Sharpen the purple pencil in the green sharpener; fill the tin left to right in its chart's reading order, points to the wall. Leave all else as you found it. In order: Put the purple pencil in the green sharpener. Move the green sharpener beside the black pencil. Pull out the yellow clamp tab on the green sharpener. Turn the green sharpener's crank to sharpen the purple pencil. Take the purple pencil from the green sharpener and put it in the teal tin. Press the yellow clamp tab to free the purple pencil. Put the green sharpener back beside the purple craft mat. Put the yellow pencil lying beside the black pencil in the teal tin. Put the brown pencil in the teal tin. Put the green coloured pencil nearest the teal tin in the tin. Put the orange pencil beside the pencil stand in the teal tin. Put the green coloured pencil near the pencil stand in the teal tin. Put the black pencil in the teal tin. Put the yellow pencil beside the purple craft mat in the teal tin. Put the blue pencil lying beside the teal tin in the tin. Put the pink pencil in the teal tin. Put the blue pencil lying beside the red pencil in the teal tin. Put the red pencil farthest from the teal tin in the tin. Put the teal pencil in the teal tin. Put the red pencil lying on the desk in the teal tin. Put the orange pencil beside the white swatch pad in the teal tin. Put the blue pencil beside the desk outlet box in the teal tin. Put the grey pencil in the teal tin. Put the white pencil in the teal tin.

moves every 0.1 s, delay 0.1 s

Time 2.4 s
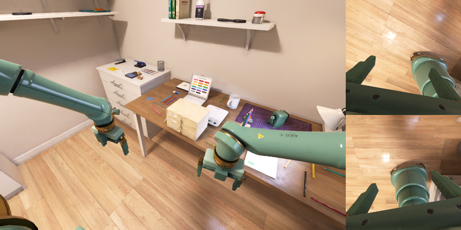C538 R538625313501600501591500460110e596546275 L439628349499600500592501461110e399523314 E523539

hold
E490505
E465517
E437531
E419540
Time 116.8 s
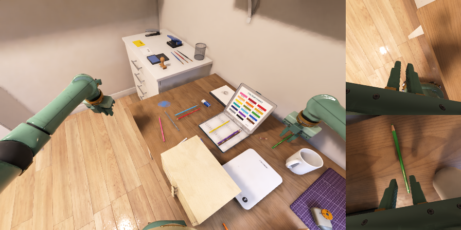C550 R633648338501600500549499413025e621577268 L423637366502598520599500487013e401584285 E500550

hold
hold
R500511500
R499522499
R498524499
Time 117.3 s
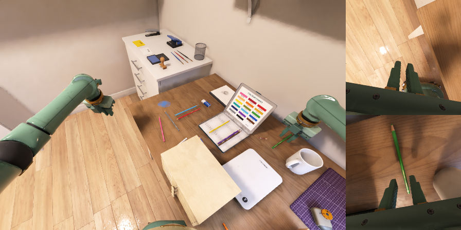C550 R634650338501600500549500413025e620578269 L423637366502598520599500487013e401584285 E500550

R499520499
R500512499
R500505499
hold
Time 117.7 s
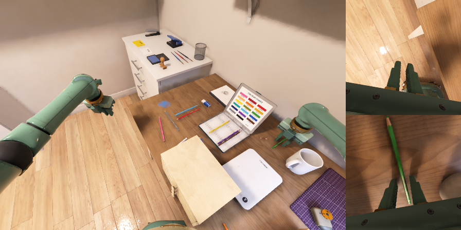C550 R633659338501600500549499413025e616581271 L423637366502598520599500487013e401584285 E500550

hold
R501499500500500500474
hold
hold
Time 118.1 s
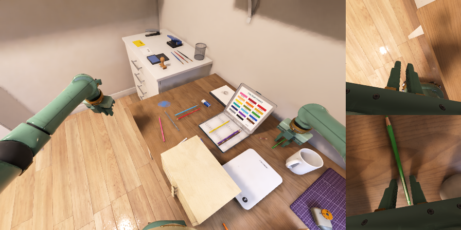C550 R633659338501600500549499413024e616581271 L423637366502598520599500487013e401584285 E500550

hold
hold
hold
R498481498
R493462495
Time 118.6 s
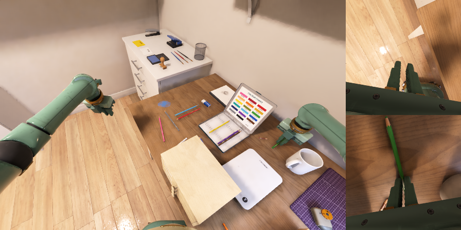C550 R633658338501600500549499413006e616581271 L423637366502598520599500487013e401584285 E500550

R480456487
R466462477500499501500
R455474468
R449487463
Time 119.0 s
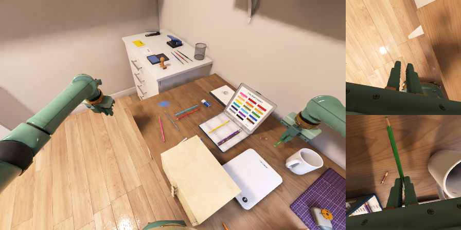C550 R623641331502600501550500413006e626575260 L423637366502598520599500487013e401584285 E500550

R445494464
R442497470499499501500
R440499484
R440500500499499501500
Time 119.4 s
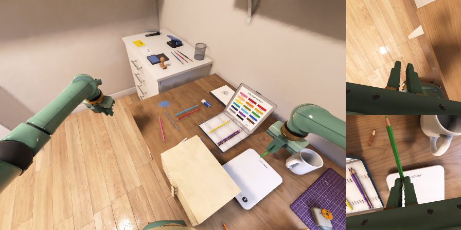C550 R598639317502600501550500414006e631571252 L423637366502598520599500487013e401584285 E500550

R445500521
R451499538
R459499549500499500500
R465501555
